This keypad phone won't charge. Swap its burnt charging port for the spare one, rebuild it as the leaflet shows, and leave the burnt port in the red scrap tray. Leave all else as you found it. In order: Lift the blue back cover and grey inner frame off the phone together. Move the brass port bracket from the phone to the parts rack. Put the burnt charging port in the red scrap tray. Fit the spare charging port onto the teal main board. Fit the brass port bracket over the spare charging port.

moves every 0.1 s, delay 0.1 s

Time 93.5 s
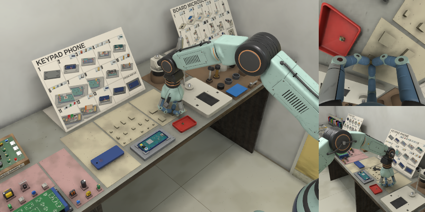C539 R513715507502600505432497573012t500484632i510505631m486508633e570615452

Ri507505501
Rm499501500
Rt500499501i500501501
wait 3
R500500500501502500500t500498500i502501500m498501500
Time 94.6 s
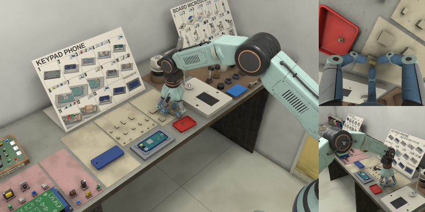C539 R513715508502600506436497577030t500477633i520512633m480512633e570615452

R501499502499514500500
R501500502500514500500
R501500502500514501500
R501501502499512501500
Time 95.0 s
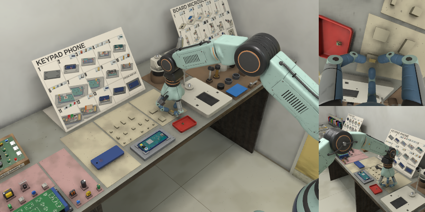C539 R514715509503600504453497588030t500477633i520512633m480512633e570616452

R501501501499511500500
R501501501500508500500
R500501500500504500500
R500500500
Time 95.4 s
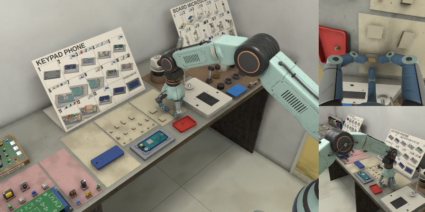C539 R514715509503600503468498595030t500477633i520512633m480512633e570616453

hold
hold
Rt500506500i496497500m504497500
hold
Ri496497500m504497500
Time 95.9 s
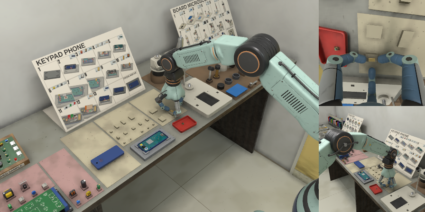C539 R514715509503600503469498595029t500478633i520511633m481511633e570616453

Rt500504500i495498500m504498500
Rt500503500i495498500m504498500
Rt500504500i495498500m505498500
Rt500499499i500499499m505497500
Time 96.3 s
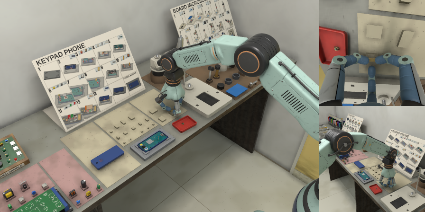C539 R514715509503600503469498595017t500484633i514509633m486508633e570616453

Rm504497500
Rm504497500
Rm505497500
Rm505498500
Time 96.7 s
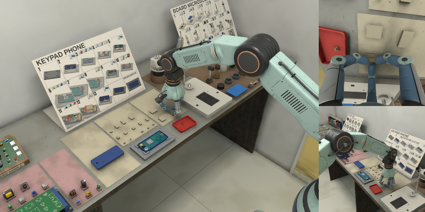C539 R514715509503600503469498595013t500483633i514508633m491505633e570616453

Rm503499499
Rt500503499i497498498m502499497
Rt500504498i495497497m503498496
hold
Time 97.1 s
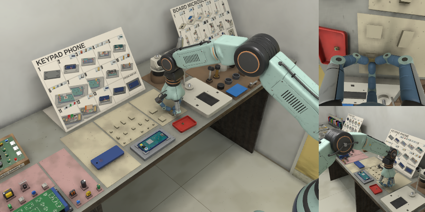C539 R514715509503600503469498595010t500483632i514508632m495503632e570616453

Rm502499499
R500498500t500504498
R500495500t500503499m501500500
R500493500i497496498m500500501
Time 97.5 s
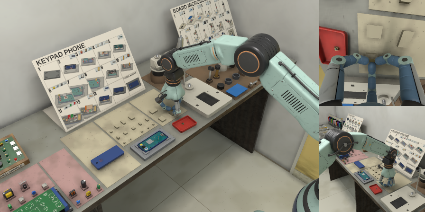C539 R514715509503600503469498595008t500484632i514509632m496502630e570616453

R500493500
R500495500
R500497500m500500499
hold
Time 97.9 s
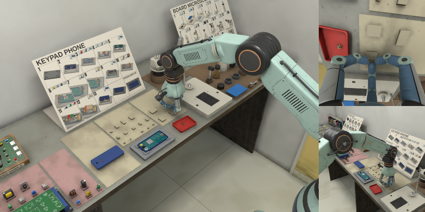C539 R514712509503600503469498595008t500484633i513509633m496502631e571615453

hold
Rt500503498
hold
hold
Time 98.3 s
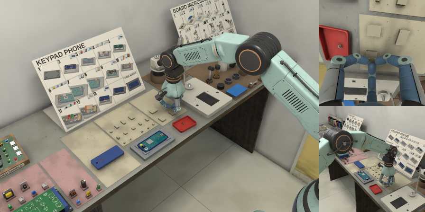C539 R514712509503600503469498595008t500484633i513509633m496502630e571615453

R500499500i497495498m501499500
R500498499
R499496497500501500500
R498495495i497495497
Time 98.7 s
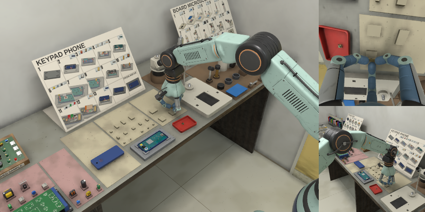C539 R514711509503600503469498595008t500484633i514509633m496502630e571615452

R498494493
R498494490t500504497
R496495486
R495496482i496495496
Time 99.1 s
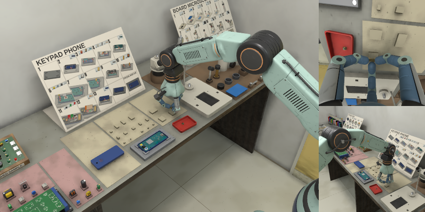C539 R514709506503600503469498595008t500484633i514508633m497502630e571612450

R494496478m501499499
R492496475501501500500
R492498472
R492499471500500499500
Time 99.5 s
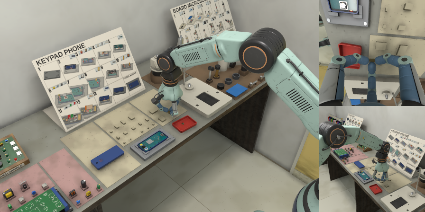C539 R511707497503600504470497595008t500484633i514509633m497502630e571608445

R492500472
R492500472
R493501473500501500500
R493501475
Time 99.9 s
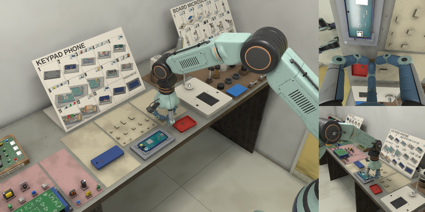C539 R507707484504600504470497595008t500484633i514509633m497502630e570605439

R494502478
R495503481m501500500
R496504486
R497505490
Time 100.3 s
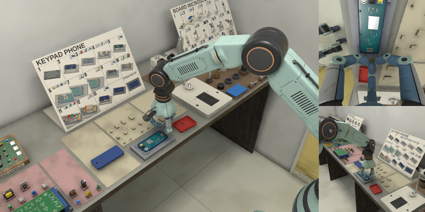C539 R504708474504600504471497596008t500484633i514509633m497502630e569603435

R498507494
R499506498500501500500
R500504500
R500502500
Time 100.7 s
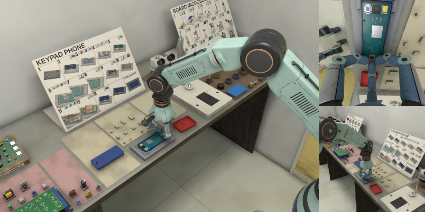C539 R503710471504600504471497596008t500484632i514509633m497502631e568604434

R500501500
hold
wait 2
R500501500500501500500
R500502500500503500500
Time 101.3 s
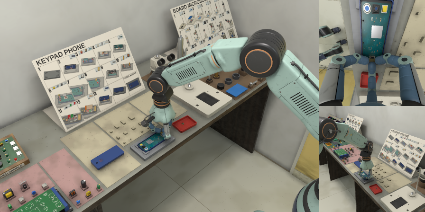C539 R503711471504600504472497596008t500484632i514509633m497502631e568604434

R500502501500503500500
R500501501500502500500
R500501500500502500500
hold
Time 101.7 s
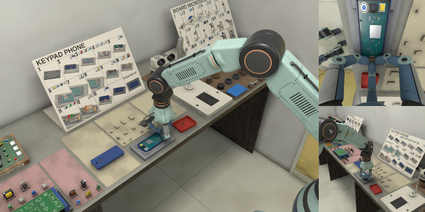C539 R503712472504600504475497597008t500484632i514509633m497502631e567605434

Ri496494496m500501500
hold
hold
R500501500t500504498m500499499
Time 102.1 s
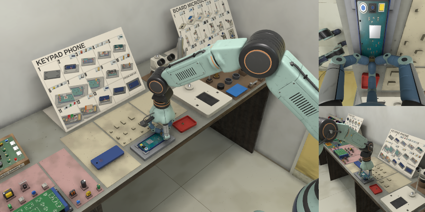C539 R503712472504600504476497597008t500484633i514509633m497503631e567605434

hold
R500501499
R500501499
R500501500
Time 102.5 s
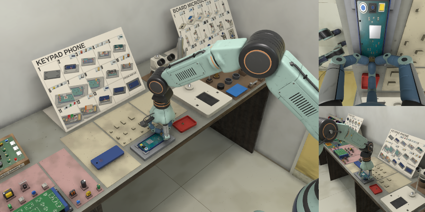C539 R503712471504600504476497597008t500484633i514508633m497502630e567605434

hold
R500501500
hold
hold
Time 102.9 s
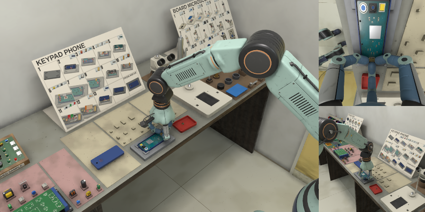C539 R503712471504600504476497597008t500484633i514508633m497502630e567605435

R500501500t500505497i495493495m501500499
Rt500507496i492492493m504498497
R500502500i491491493m505498497
R500503500t500507495
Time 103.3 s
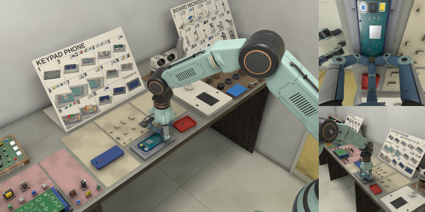C539 R504713471504600504476497597008t500484633i514508633m497502630e567605435

R500504500
R500505500
R500505500500500499500
hold
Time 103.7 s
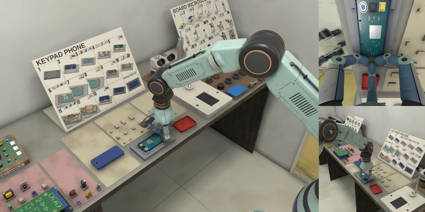C539 R504713471504600504476497597008t500484632i514508633m497502630e567605435

hold
hold
hold
hold
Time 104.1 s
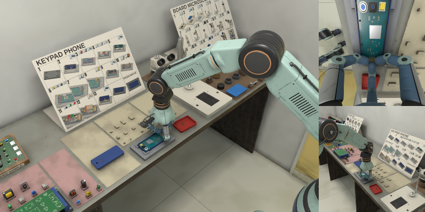C539 R504713472504600504476497597008t500484632i514508632m497502630e567605435

hold
Rt500506497i493492494m503499498
R500504500m502499499
R500503500t500505498i494492495m501500500
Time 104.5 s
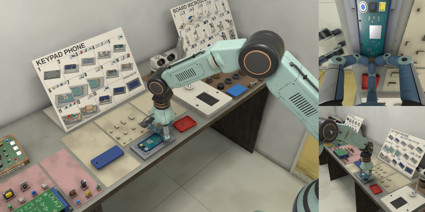C539 R504713472504600504476497597008t500484632i514508632m497502630e567605435

R500501500i495493496
hold
R500501500
Rt500504498i495494496m500501500
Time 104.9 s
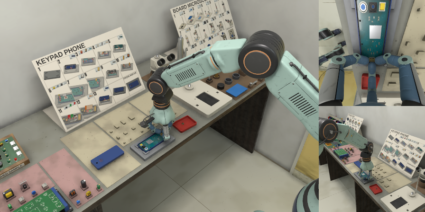C539 R504713471504600504476497597008t500484632i514508632m497502630e567605435

hold
hold
Rt500503498i496495497m499499499
Rt500502499i497496498m499499500
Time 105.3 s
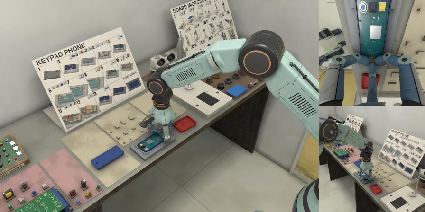C539 R504713471504600504476497597008t500484633i514508632m497503630e567605435

R500500500i498497498m498500501
hold
Ri498498499
R500499500t500501499m499501501
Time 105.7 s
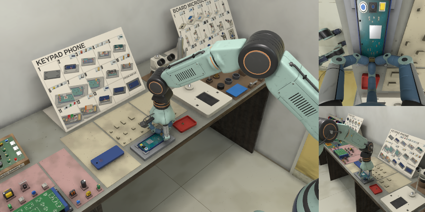C539 R504713471505600504476497597009t500484632i514508633m496503631e567605435

Ri499498499m499501501
R500499500
Rt500501500
hold
Rm499500500
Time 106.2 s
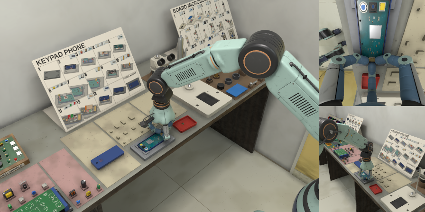C539 R504712471505600504476497597010t500484633i514508633m495503632e567605435

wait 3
R500499500
hold
R500498500
hold
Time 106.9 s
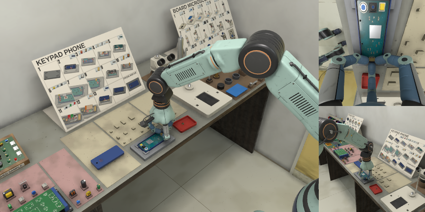C539 R504712472505600504476497597010t500484633i514508633m494503632e567605435

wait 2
R500501500i499499499
R501502499
R500502500
R500502500t500501499
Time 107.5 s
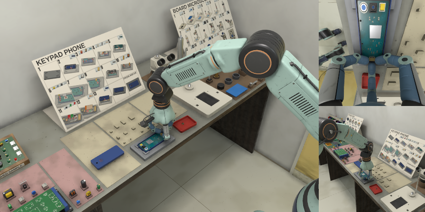C539 R504712471504600504476497597010t500484633i514509633m494503632e567605434

R500502500
hold
hold
hold
Ri498498499m501500500
hold
Rt500502499m501499499
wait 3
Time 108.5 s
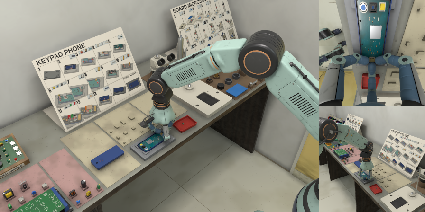C539 R504713471505600504476497597010t500484632i514509633m495503631e567605435

hold
hold
R500500500
hold
hold
hold
R500499500
hold
hold
hold
Ri497497498
hold
R500499500
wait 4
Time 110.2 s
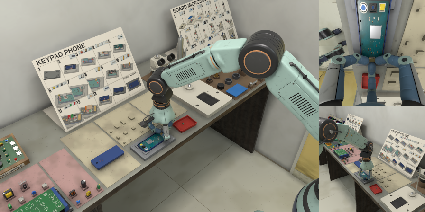C539 R504712471505600504476497597009t500484633i514509633m495503631e567605434

Rm501500499
R500499500i497496497m502499499
hold
R500499500
Rt500503499
